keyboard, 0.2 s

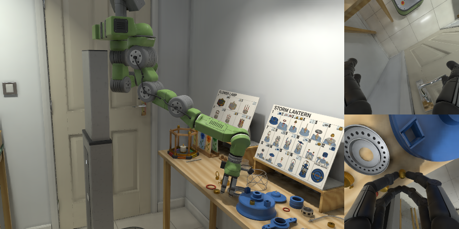R 253 592 1190, -17 98 4, -20 0 -98, 11, tips 18 -12 146, 18 16 146, -18 5 146, -18 -5 146. L -151 336 2197, 0 100 0, -99 0 14, 126, tips 18 96 131, 18 -96 133, -18 -97 133, -18 96 132. Base. Camera 1431, 0 20 98, 100 -2 0

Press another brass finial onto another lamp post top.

R> d18 r25 w23 q5 x11 L> x1
